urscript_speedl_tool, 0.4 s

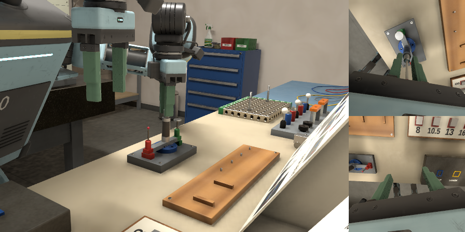R -104 98 513, 0 100 0, -31 0 -95, 70. L -12 189 751, 0 100 0, 35 0 -94, 22. Camera 310, 1 26 96, 100 -4 0

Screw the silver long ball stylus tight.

speedl(in_tool([0.000, 0.000, 0.000, 0.00, 0.00, 0.00]), a=5) # right
rq_move(93) # right
speedl(in_tool([0.000, 0.000, -0.001, -0.01, 0.00, -1.88]), a=5) # left
rq_move(203) # left
